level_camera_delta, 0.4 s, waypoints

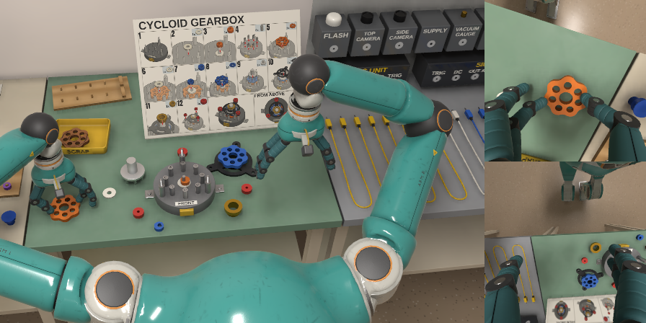R 141 875 832, 0 100 0, -99 0 -14, 126, tips 0 -75 146, 12 74 147, -12 74 147. L -366 1056 864, 2 100 1, -93 2 -36, 63, tips 0 31 145, 12 -62 147, -12 -35 147. Base. Camera 1081, 3 72 69, 100 -4 0

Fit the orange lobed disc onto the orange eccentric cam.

R500500500 L500491500500500500485t500491497i500500500m500516497
